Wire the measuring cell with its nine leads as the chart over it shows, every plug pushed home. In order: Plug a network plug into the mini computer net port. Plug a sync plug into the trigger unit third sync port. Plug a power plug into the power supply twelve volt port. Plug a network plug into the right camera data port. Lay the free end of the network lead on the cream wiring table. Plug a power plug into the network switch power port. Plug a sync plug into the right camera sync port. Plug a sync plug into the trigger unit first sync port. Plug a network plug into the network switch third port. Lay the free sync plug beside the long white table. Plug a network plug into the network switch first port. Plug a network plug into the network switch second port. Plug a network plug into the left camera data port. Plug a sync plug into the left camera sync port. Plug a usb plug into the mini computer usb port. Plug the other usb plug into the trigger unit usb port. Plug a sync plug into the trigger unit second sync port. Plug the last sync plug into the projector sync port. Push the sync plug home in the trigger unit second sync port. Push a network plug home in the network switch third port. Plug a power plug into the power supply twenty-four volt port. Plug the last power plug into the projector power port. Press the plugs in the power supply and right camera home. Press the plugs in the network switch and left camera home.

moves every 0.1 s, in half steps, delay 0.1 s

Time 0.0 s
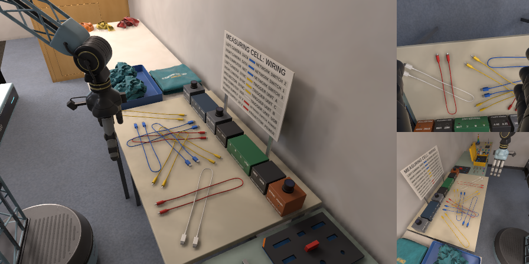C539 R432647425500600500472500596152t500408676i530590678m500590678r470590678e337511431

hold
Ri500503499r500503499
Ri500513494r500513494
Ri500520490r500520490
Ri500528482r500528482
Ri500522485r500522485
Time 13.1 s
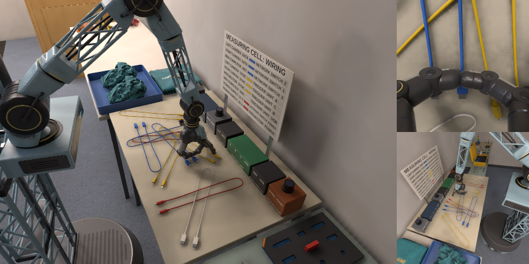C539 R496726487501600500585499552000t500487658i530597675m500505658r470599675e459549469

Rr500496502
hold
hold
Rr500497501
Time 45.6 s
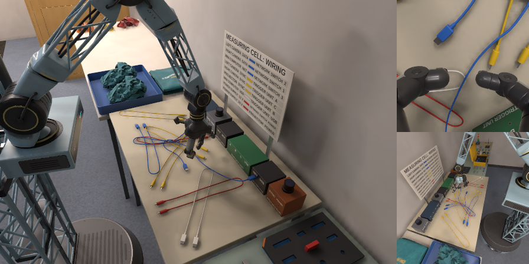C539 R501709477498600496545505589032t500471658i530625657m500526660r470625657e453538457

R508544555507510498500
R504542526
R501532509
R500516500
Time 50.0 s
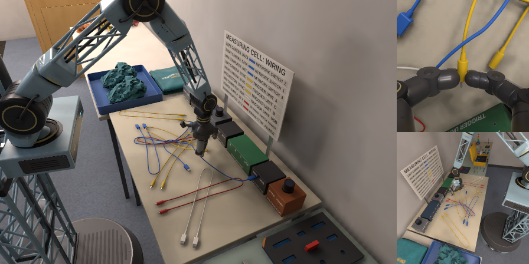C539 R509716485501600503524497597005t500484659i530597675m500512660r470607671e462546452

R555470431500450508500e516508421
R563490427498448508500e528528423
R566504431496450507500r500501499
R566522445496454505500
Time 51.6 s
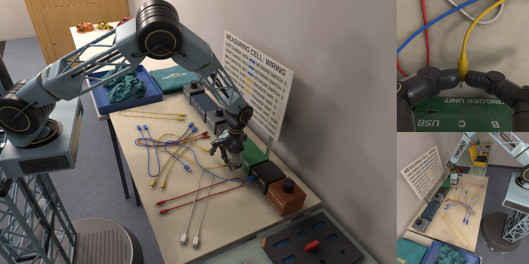C539 R536720466492600496459500591005t500484659i530594676m500512660r470597676e476563431

hold
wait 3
R502504501502502501500
R503510503504502499500
R505522504509504497500
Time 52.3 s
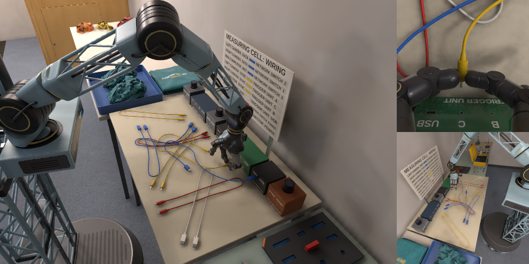C539 R536720466492600497460499592005t500484659i530594676m500512660r470595677e476563431

R506530506512508495500
R508532507513508493500
R508528509511508493500
R505522506508506496500
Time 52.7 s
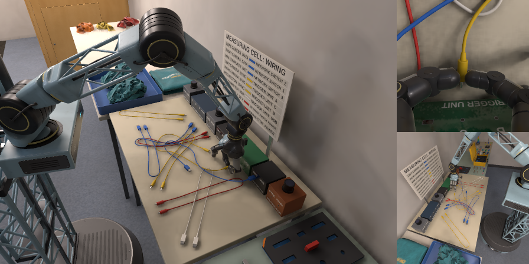C539 R537726468496600505464494593005t500484659i530594676m500512660r470595677e478567427

R501514504505504497500t500506496m500491495
R501510503503502499500t500502499m500497499
Rt500499500m500501500
hold
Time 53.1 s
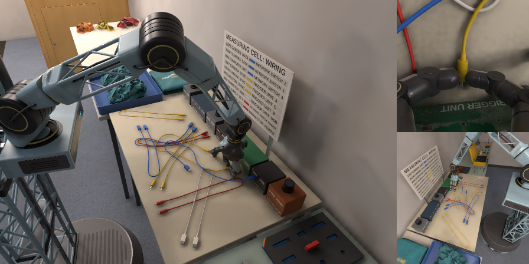C539 R538728469497600509466490594005t500484658i530595676m500513660r470596676e478569424

Rt500498500m500501500
Rm500502500
Rt500496500i500504498m500504500r500503499
Rt500493500i500507496m500508500r500512493
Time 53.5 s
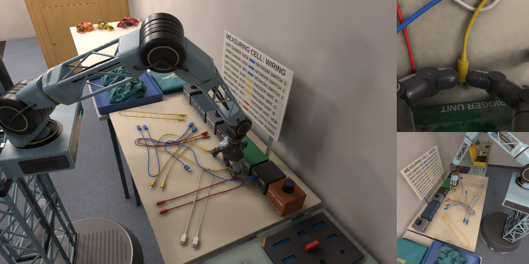C539 R538728469497599510466490593008t500483658i530595676m500514660r470596676e479569423

Rt500494500i500517491r500515491
Rt500497500i500522487m500504500r500522485
Rt500498500i500522485r500520486
Ri500513491r500512491
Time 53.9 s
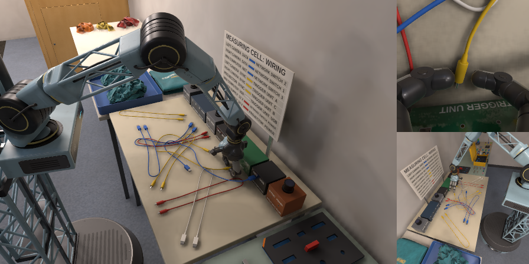C539 R538729469497600509466491594020t500478658i530613666m500521660r470614665e479569425

Ri500508494r500506495
Rr500502498
Rt500499501
hold
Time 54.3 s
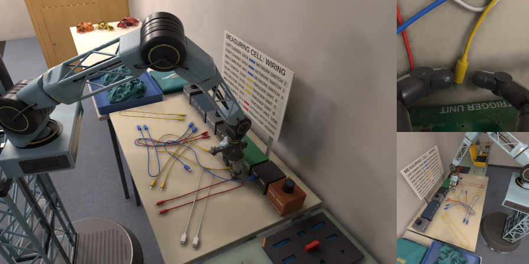C539 R538729469497600508466491594020t500477657i530625657m500521660r470624658e479569425

hold
R492500498500506500500
R487502496500510500500
R483502495500514500500
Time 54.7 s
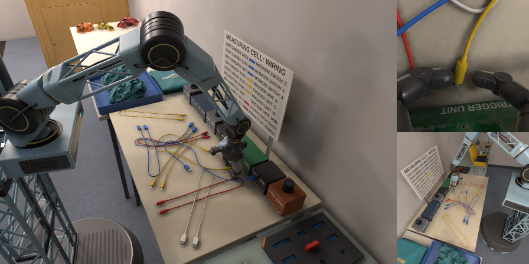C539 R537729469497600508469491595020t500477658i530625657m500521660r470624657e478569425

R483502495500514500500
R483502495500514500500t500500501
R483500495500514500500
R483500495500514500500
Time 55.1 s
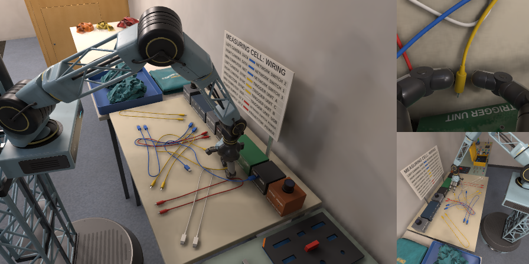C539 R534729468499600508478492597020t500477658i530625657m500521660r470624657e477566427

R485502495500512500500
R490502497
hold
hold
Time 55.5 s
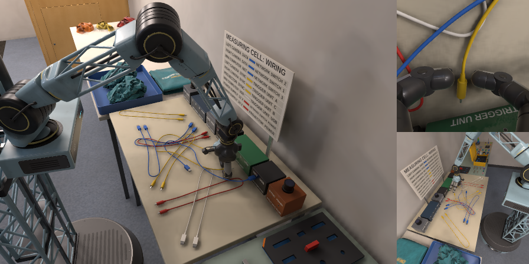C539 R531729467499600508485492598020t500477658i530625657m500521660r470624657e476564428

R497500501502502501500
R496500501
R498500499502502501500
hold
R500502500t500499500
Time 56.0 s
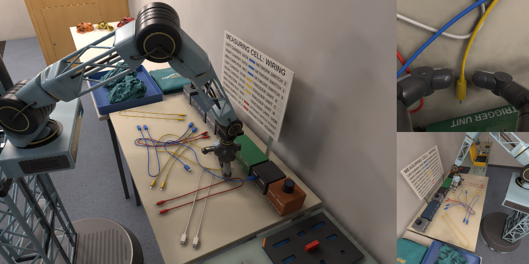C539 R531729467499600509486491599020t500477658i530625657m500521660r470624657e476564427

hold
Rt500503500m500496500
Rt500505500m500495500
Rm500495500
Rt500504500m500495500
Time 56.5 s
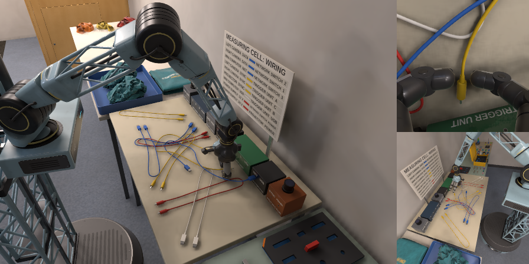C539 R531729467499600509486491599016t500479658i530625657m500518660r470624657e476564427

Rt500503500m500495500
Rt500503500m500495500
Rt500503500m500495500
Rt500504500m500495500
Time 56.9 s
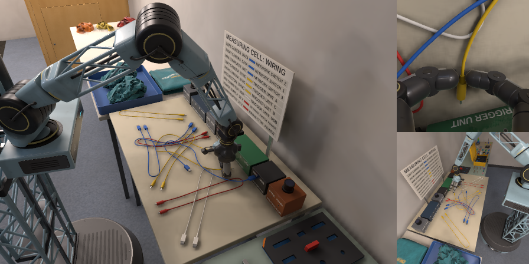C539 R531729467499600509486491599006t500483658i530625657m500513660r470624657e476564427

Rt500504500m500495500
Rt500499500m500499499
Rt500503498i500499501m500494496r500498502
Ri500496503m500493496r500494505
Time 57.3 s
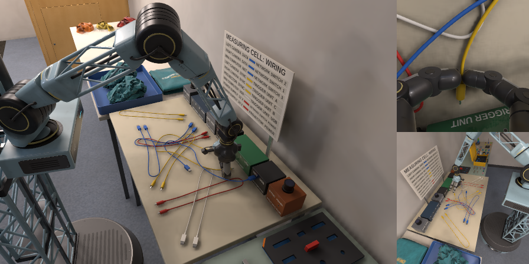C539 R531729467499600509486491599001t500486658i530625657m500509661r470624657e476564427

R500498500i500495504r500493506
R500494500i500495504r500492506
R500488500i500493505r500494505
R500480500i500493505r500495504
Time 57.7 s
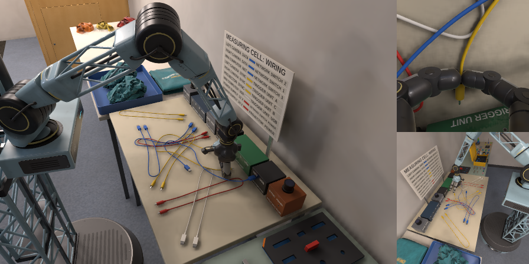C539 R531728467499600509486491599000t500486658i530620661m500507660r470618663e476564427

R500472500t500504498i500493505m500495497r500495503
R501468498i500493505m500494496r500496503
R501474498t500505498i500493505m500493496r500496503
Ri500493504m500492496r500494504
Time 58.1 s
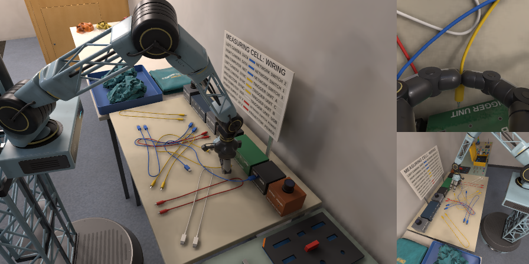C539 R531723467499600509486491599000t500486658i530612667m500507660r470611667e474560426

Rt500506497i500494504m500491495r500495503
Ri500494503
Rt500507497i500494503m500489494r500496502
R500492500499498502500t500507496i500495503m500489493r500494503
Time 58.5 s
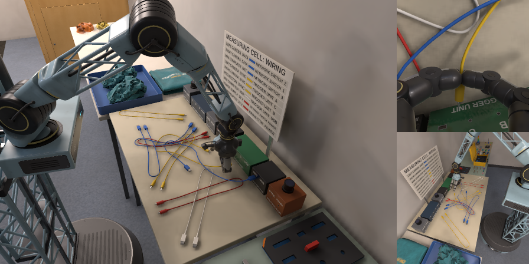C539 R531722467499600509486491599000t500486658i530604672m500507660r470606671e473559426

R500482500499492502500i500495503m500488493r500493503
R497472495499482504500t500507496i500495502r500493503
R490466486496468507500r500494503
R498480487494462511500
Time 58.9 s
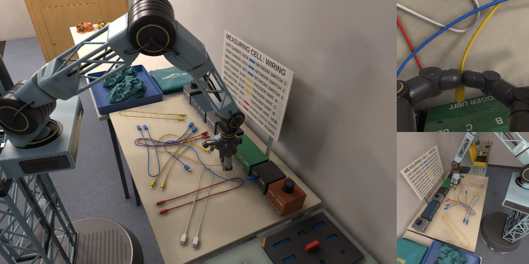C539 R530719466497600509480491598000t500487658i530598675m500507660r470599674e472558424

R520508504494464511500
R533528515496474507500i500499501r500498501
R531526516497486503500
R517512507
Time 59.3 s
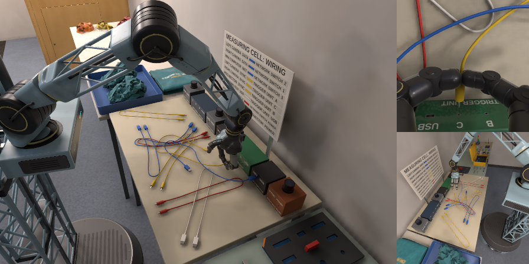C539 R533719466489599504458492590000t500487658i530596676m500507660r470595676e475563423

hold
R502502501
R500500500
hold
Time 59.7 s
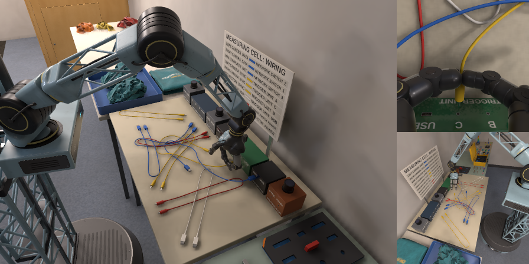C539 R535721467489599503456493590000t500487658i530595676m500507660r470595676e477566425

hold
R506498502495500496500
R509498505489500494500
R510496507489500494500
R509498505493500496500
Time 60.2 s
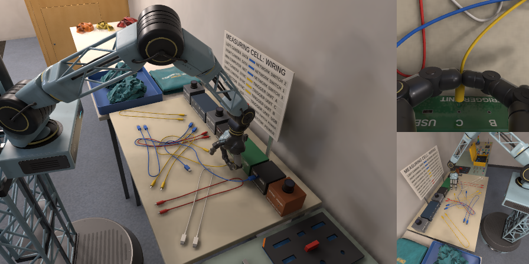C539 R536720467491600500456496590000t500487658i530595676m500507660r470595676e477565428

R508498502
R506502502498500499500
R506504502
R506506502
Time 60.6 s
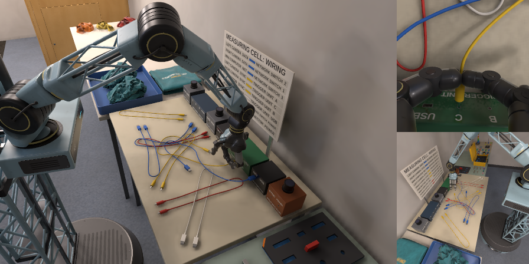C539 R538720468493600496456500590000t500487658i530595676m500507660r470595676e477565431

R508502502500498500500
R507498504500494500500
R505494504500492500500
R503492503500494500500
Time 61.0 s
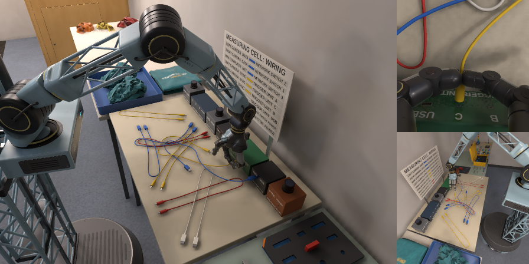C539 R539721469492600496455500589000t500487658i530595676m500507660r470595676e477566432

R504494501500496500500
hold
hold
hold
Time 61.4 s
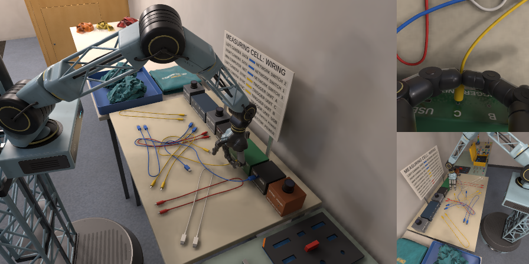C539 R540720469492600496452500588000t500487658i530595676m500507660r470595676e477566432

hold
R506498506501496498500
R510498507501494498500
R512498508500492500500
R514498509500494500500
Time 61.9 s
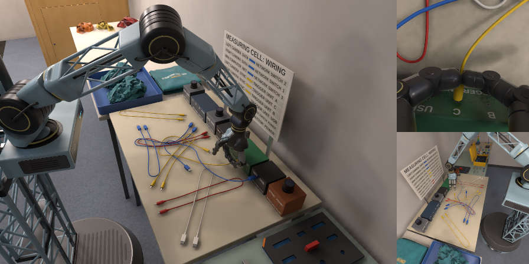C539 R540720469493600495450500587000t500486658i530595676m500507660r470595676e478567432

R516498509501494498500
R515498511
R512498508
hold
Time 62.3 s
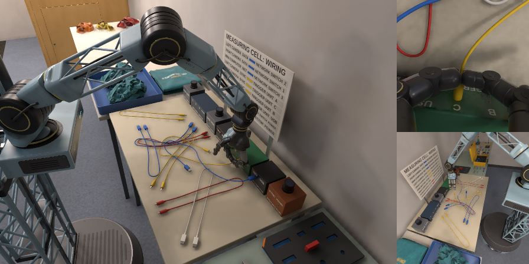C539 R542720470493600495447501585000t500486658i530595676m500507660r470595676e478568432

hold
hold
R505498506i500503499m500489494r500503499
R499498502t500502497i500514492m500497496r500514492
R497498501t500497499i500517491m500506499r500524486
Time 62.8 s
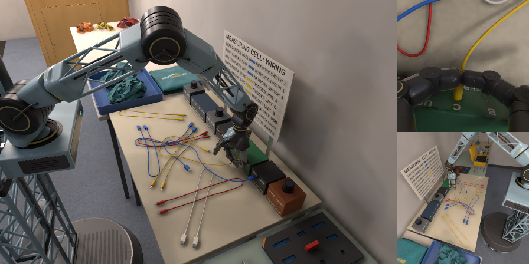C539 R542720470493600495447501585000t500486658i530596676m500507661r470596676e478568432

R497498501t500495500i500526482m500509500r500522486
R496496501t500495500i500518487m500510501r500516489
R496492499i500513490m500506501r500508493
R494480498t500499500m500502500r500505496
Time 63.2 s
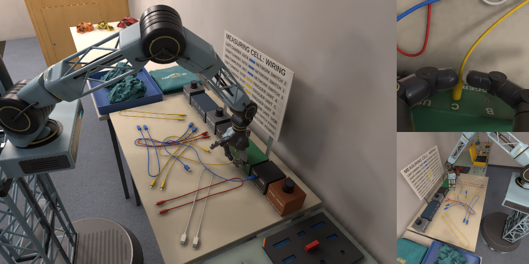C539 R541719470493600495447501585010t500482658i530621660m500516660r470619662e478567432

R489466503r500505496
R471452525503496499500
R455450551503492499500t500499500m500501500
R445462581503490497500t500495500m500505500r500502498
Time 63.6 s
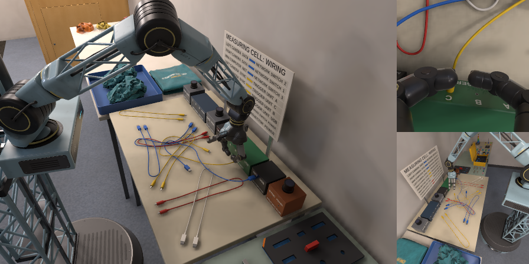C539 R537712473494600496446500584012t500481658i530625657m500517660r470623658e475561432

R442482599503490497500t500492500m500508500
R440496609503490497500t500491500m500509500
R440500609503490497500
R440500611503490497500
